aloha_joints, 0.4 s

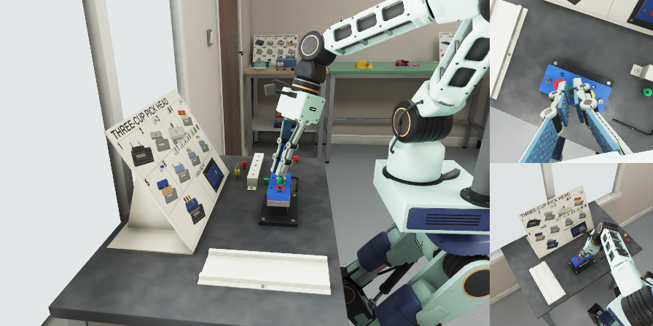R joints -105 39 -114 136 59 61 107, 380 108 971, 29 19 -94, 53 -85 -1, 9. Torso joints 280. Camera 389 923 1314, 9 -92 -38, -100 -8 -2
[-1.826, 0.682, -1.995, 2.376, 1.036, 1.059, 1.860, 0.06, 0.280]

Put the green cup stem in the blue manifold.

[-1.821, 0.680, -1.994, 2.369, 1.031, 1.064, 1.862, 0.17, 0.280]
